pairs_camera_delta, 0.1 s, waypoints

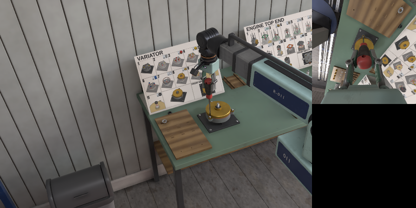R 228 -79 1509, 11 78 62, -73 -35 58, 31. Base. Camera 1120, -11 -78 -62

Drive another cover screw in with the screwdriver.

position x=-1 y=+1 z=-1 rotation rx=-4.1 ry=-29.7 rz=-23.4 grip=-9 | base forward=+0 left=+0 turn_left=+0.0
